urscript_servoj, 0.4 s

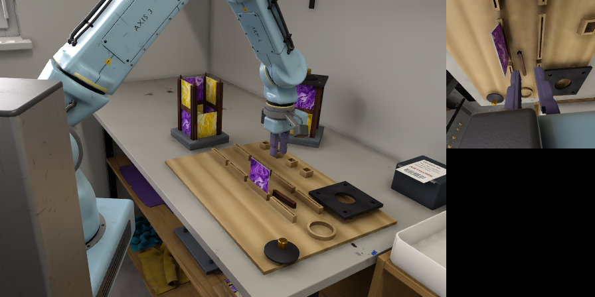R joints 63 36 10 107 -21 43 -95, 338 -410 122, 0 -1 -100, 61 -79 1, 19. Torso joints 593. Base. Camera -494 -298 504, 91 1 -42, 3 -100 3
servoj([1.0981, 0.6360, 0.1721, 1.8700, -0.3700, 0.7487, -1.6646])
rq_move(187)
set_torso([0.593])
set_base([0.000, 0.000, 0.0000])

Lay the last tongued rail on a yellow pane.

servoj([1.2103, 0.7161, 0.1572, 1.9082, -0.3679, 0.6108, -1.7244])
set_base([0.000, 0.000, -0.0003])
